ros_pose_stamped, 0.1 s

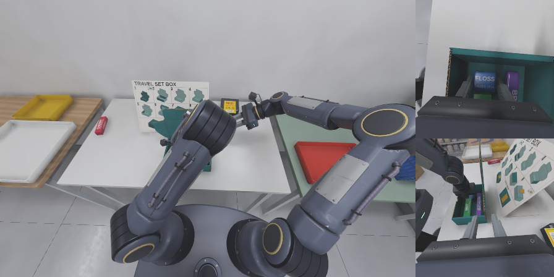R 514 -51 204, -5 82 -57, 100 6 0, 30. L 399 209 20, -2 36 -93, 100 6 0, 51. Base. Camera 46 6 710, 59 6 -80, 10 -99 0
right_pose: {position: {x: 0.5141, y: -0.0510, z: 0.2036}, orientation: {x: -0.607, y: -0.646, z: -0.317, w: 0.337}}
right_gripper: {position: 0.0305}
left_pose: {position: {x: 0.3993, y: 0.2090, z: 0.0204}, orientation: {x: -0.676, y: -0.714, z: -0.125, w: 0.133}}
left_gripper: {position: 0.0511}
base: {forward: 0.0000, left: 0.0000, turn_left: 0.000}

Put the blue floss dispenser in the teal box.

left_pose: {position: {x: 0.3990, y: 0.2103, z: 0.0190}, orientation: {x: -0.676, y: -0.714, z: -0.125, w: 0.134}}
left_gripper: {position: 0.0661}
